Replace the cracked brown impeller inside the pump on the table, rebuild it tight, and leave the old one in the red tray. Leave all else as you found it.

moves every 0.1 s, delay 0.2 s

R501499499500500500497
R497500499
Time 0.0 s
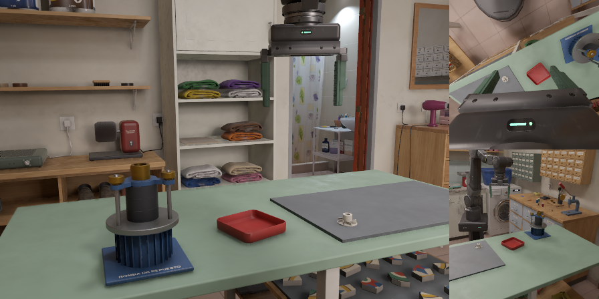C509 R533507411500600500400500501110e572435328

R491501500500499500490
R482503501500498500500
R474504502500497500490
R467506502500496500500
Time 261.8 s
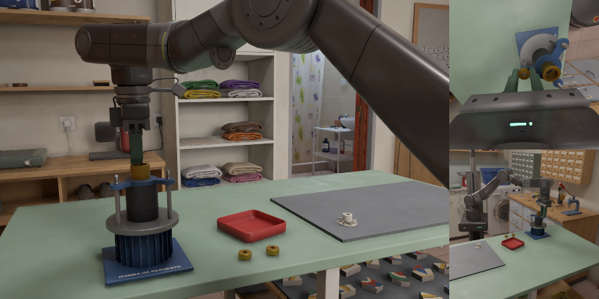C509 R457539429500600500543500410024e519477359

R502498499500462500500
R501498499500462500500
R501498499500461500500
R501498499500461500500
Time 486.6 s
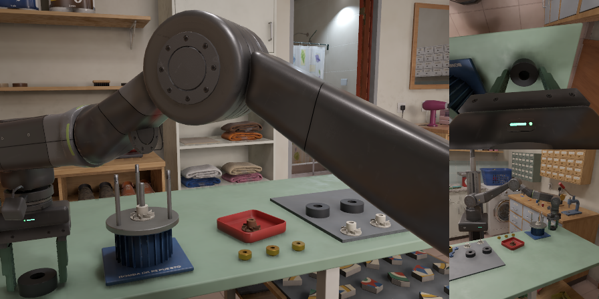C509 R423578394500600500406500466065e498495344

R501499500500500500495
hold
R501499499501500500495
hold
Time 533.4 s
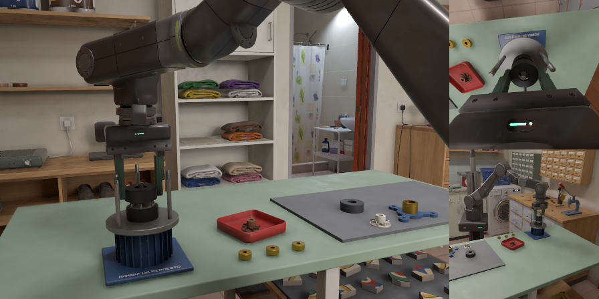C509 R461548417500600500406500466056e524467351

R501503499
R501503499
R501499499
hold
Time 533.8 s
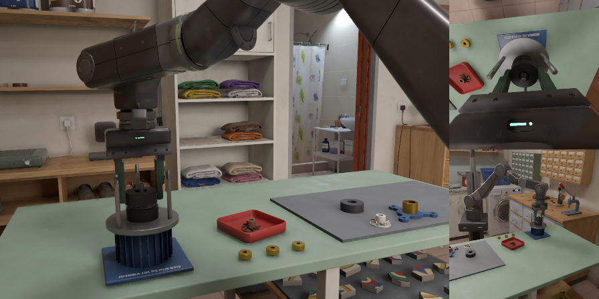C509 R462549417500600500406500466056e523467351

hold
hold
hold
hold
hold
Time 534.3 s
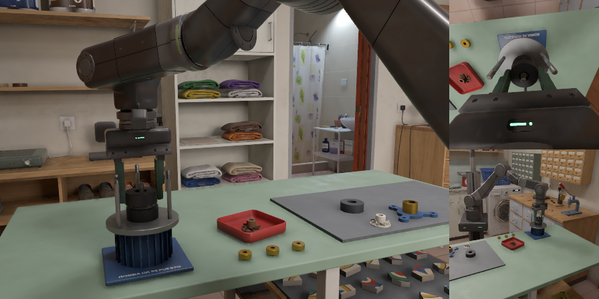C509 R462549417500600500406500466056e523467351

hold
R502499499
hold
R502499499
hold
R502500499
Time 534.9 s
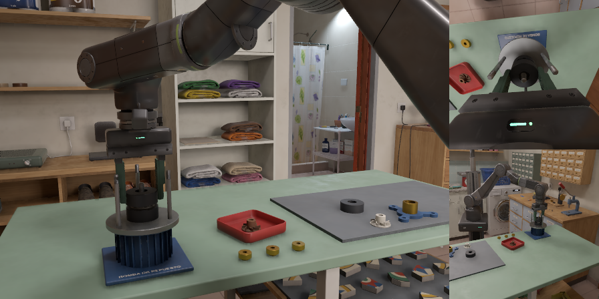C509 R462549417500600500406500466056e524467351

R501502499
R501502499
R501502499
R501502499
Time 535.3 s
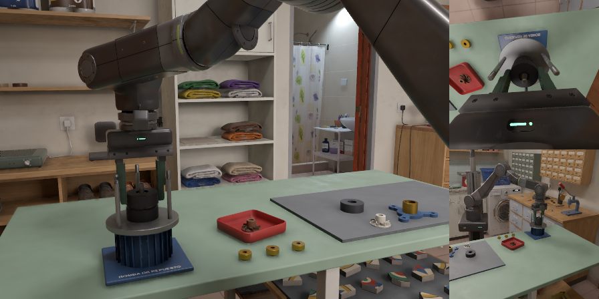C509 R462550417500600500406500466056e524467352

R501502499
R501501499
R501502499
R501499499
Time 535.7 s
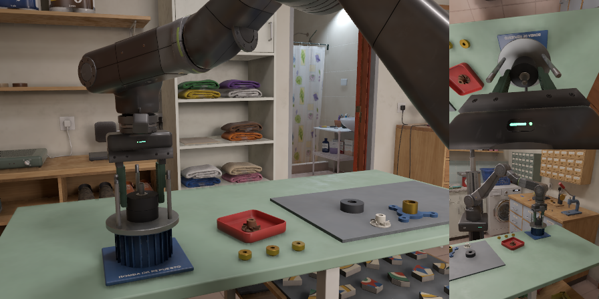C509 R462551417500600500406500466056e523467352

hold
hold
hold
hold
hold
R501499499500500500515
R501499499500500500510
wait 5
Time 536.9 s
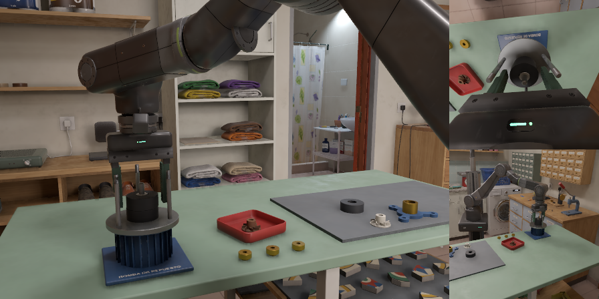C509 R462551417500600500406500466065e523467352

R501494499
R500486499
R501476499
R501467499
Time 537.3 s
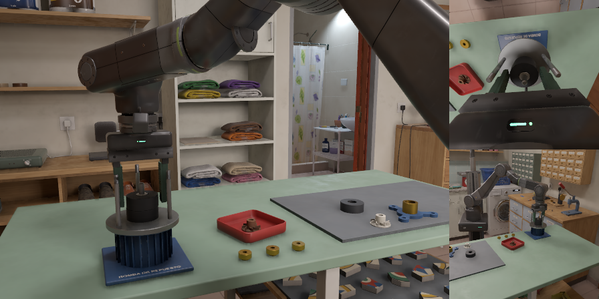C509 R462550417500600500406500466066e524466351

R505460500
R510456502
R524466509
R539485516500500500503
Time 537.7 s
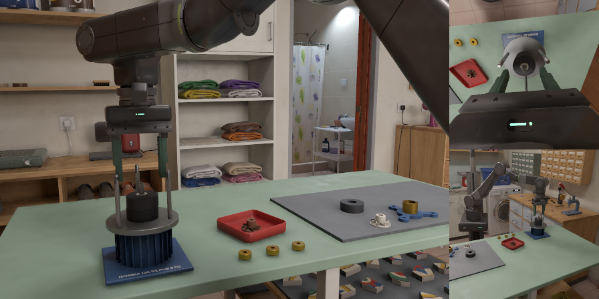C509 R463535417500600500406500466066e527463350

R547497520
R548500520500500500494
R548501519
R548503517
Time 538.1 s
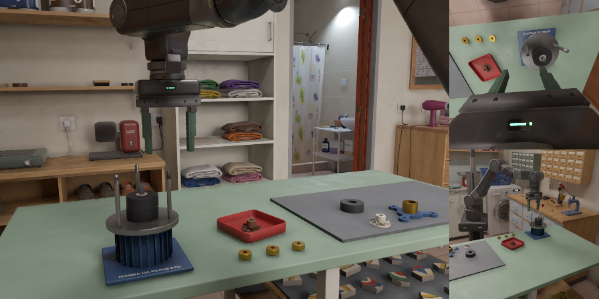C509 R480528425500600500406500466069e538457352

R548505515
R548507514
R549508513500500500492
R549508513
